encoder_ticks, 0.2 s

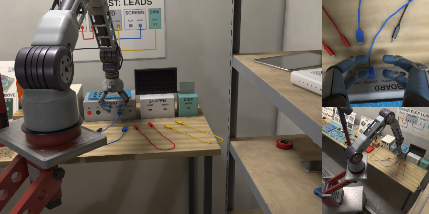R joints -33 50 102 0 28 -100, 695 305 874, 0 0 -100, -68 73 0, 30, tips 19 -23 131, 18 23 131, -18 23 130, -18 -23 130. Torso joints 518. Base. Camera -304 -957 1437, 68 66 -33, 69 -72 -3
1676,2621,3204,2048,2365,906,30,19,-23,131,18,23,131,-18,23,130,-18,-23,130,518,0,0,2048

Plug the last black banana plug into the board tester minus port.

1644,2582,3304,2047,2304,1048,24,19,-20,131,18,20,131,-18,19,130,-18,-19,130,518,0,0,2048
